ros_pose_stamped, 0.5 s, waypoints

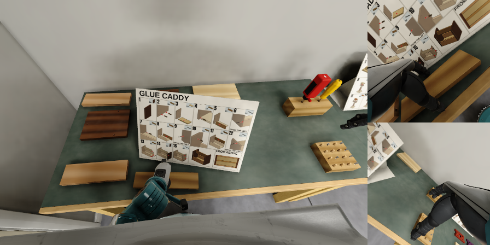R 271 -506 1064, 0 0 -100, 100 0 0, 96, tips 15 -12 123, 21 106 124, 4 106 125. L 287 45 821, 0 0 -100, -100 10 0, 87, tips 15 3 125, 21 -98 126, 4 -99 125. Base. Head -5 55. Camera 110 -6 1454, 57 -5 -82, -9 -100 0
right_pose: {position: {x: 0.2706, y: -0.5061, z: 1.0637}, orientation: {x: 0.707, y: 0.707, z: 0.000, w: 0.001}}
right_gripper: {position: 0.0960}
right_thumb: {thumb_x: 0.0150, thumb_y: -0.0119, thumb_z: 0.1231}
right_index: {index_x: 0.0212, index_y: 0.1056, index_z: 0.1243}
right_middle: {middle_x: 0.0040, middle_y: 0.1062, middle_z: 0.1253}
left_pose: {position: {x: 0.2875, y: 0.0455, z: 0.8214}, orientation: {x: 0.672, y: -0.740, z: -0.002, w: 0.002}}
left_gripper: {position: 0.0870}
left_thumb: {thumb_x: 0.0152, thumb_y: 0.0034, thumb_z: 0.1246}
left_index: {index_x: 0.0210, index_y: -0.0984, index_z: 0.1258}
left_middle: {middle_x: 0.0040, middle_y: -0.0989, middle_z: 0.1255}
base: {forward: 0.0000, left: 0.0000, turn_left: 0.000}
head: {pan: -0.086, tilt: 0.959}

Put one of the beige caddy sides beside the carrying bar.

right_pose: {position: {x: 0.2705, y: -0.5060, z: 1.0636}, orientation: {x: 0.707, y: 0.707, z: 0.000, w: 0.000}}
left_pose: {position: {x: 0.2877, y: 0.0489, z: 0.8339}, orientation: {x: 0.672, y: -0.740, z: -0.002, w: 0.002}}
left_gripper: {position: 0.0862}
left_thumb: {thumb_x: 0.0153, thumb_y: 0.0043, thumb_z: 0.1244}
left_index: {index_x: 0.0210, index_y: -0.0980, index_z: 0.1257}
left_middle: {middle_x: 0.0040, middle_y: -0.0979, middle_z: 0.1255}
base: {forward: -0.0001, left: 0.0000, turn_left: 0.000}
head: {pan: -0.084, tilt: 0.959}
